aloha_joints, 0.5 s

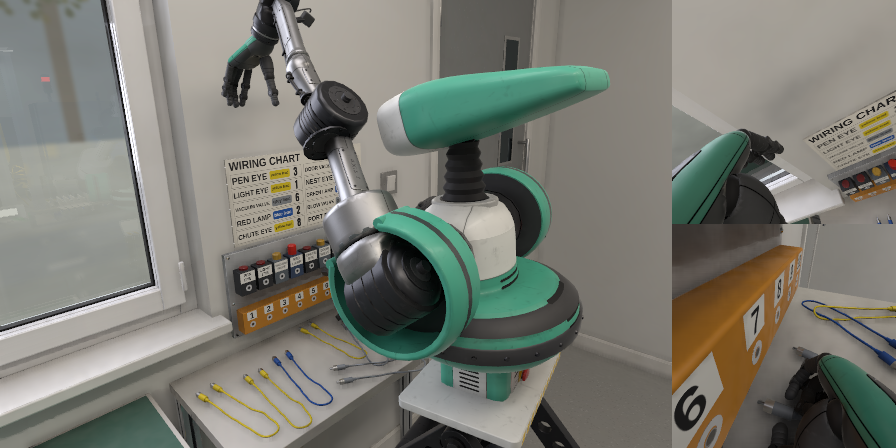R joints 78 40 -117 80 -139 80 -1, 540 -352 -3, 50 -12 -86, -24 -97 0, 15, tips 17 26 106, 17 68 107, 6 44 74, -10 40 66, -21 39 60. L joints 142 -17 -85 9 -90 100 -154, 515 -20 690, 3 0 -100, -100 0 -3, 96, tips 15 12 123, 21 -106 124, 4 -106 125, -13 -107 122, -28 -104 102. Torso joints 319. Base. Camera -227 649 666, 60 -75 -27, -79 -61 -5
[2.481, -0.289, -1.489, 0.154, -1.573, 1.741, -2.693, 1.00, 0.015, 0.012, 0.123, 0.021, -0.106, 0.124, 0.004, -0.106, 0.125, -0.013, -0.107, 0.122, -0.028, -0.104, 0.102, 1.353, 0.690, -2.043, 1.394, -2.433, 1.391, -0.022, 0.16, 0.017, 0.026, 0.106, 0.017, 0.068, 0.107, 0.006, 0.044, 0.074, -0.010, 0.040, 0.066, -0.021, 0.039, 0.060, 0.319, 0.000, 0.000, 0.000]

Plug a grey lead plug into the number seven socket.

[2.481, -0.288, -1.489, 0.155, -1.573, 1.741, -2.693, 1.00, 0.015, 0.012, 0.123, 0.021, -0.106, 0.124, 0.004, -0.106, 0.125, -0.013, -0.107, 0.122, -0.028, -0.104, 0.102, 1.352, 0.695, -2.044, 1.405, -2.437, 1.394, -0.016, 0.16, 0.017, 0.025, 0.105, 0.017, 0.068, 0.107, 0.006, 0.044, 0.075, -0.010, 0.040, 0.066, -0.021, 0.039, 0.060, 0.319, 0.000, 0.000, 0.000]
